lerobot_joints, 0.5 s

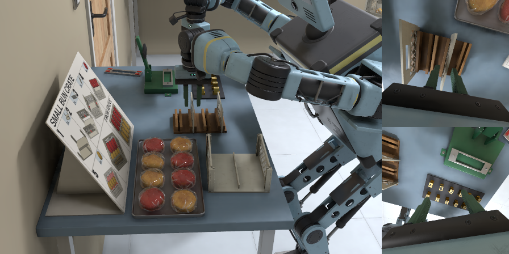R joints 155 56 -100 110 -67 99 34, 459 -279 148, 0 0 -100, 36 -93 0, 75. L joints 139 3 -94 75 -74 91 -30, 528 -42 77, 0 0 -100, 98 -20 0, 28. Torso joints 303. Base. Camera 858 1221 756, -21 -83 -51, -97 24 1
{"right_j1.pos": 155.3, "right_j2.pos": 55.8, "right_j3.pos": -99.6, "right_j4.pos": 110.5, "right_j5.pos": -67.5, "right_j6.pos": 99.3, "right_j7.pos": 33.9, "right_grip.pos": 68, "left_j1.pos": 139.0, "left_j2.pos": 2.9, "left_j3.pos": -94.3, "left_j4.pos": 74.8, "left_j5.pos": -74.2, "left_j6.pos": 91.0, "left_j7.pos": -30.1, "left_grip.pos": 25, "t1.pos": 303.3, "forward.pos": 0.0, "left.pos": 0.0, "turn_left.pos": 0.0}

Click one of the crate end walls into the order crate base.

{"right_j1.pos": 155.3, "right_j2.pos": 55.8, "right_j3.pos": -99.6, "right_j4.pos": 110.5, "right_j5.pos": -67.5, "right_j6.pos": 99.3, "right_j7.pos": 33.9, "right_grip.pos": 68, "left_j1.pos": 138.8, "left_j2.pos": 3.1, "left_j3.pos": -94.4, "left_j4.pos": 75.1, "left_j5.pos": -74.4, "left_j6.pos": 90.7, "left_j7.pos": -30.0, "left_grip.pos": 25, "t1.pos": 303.3, "forward.pos": 0.0, "left.pos": 0.1, "turn_left.pos": 0.0}
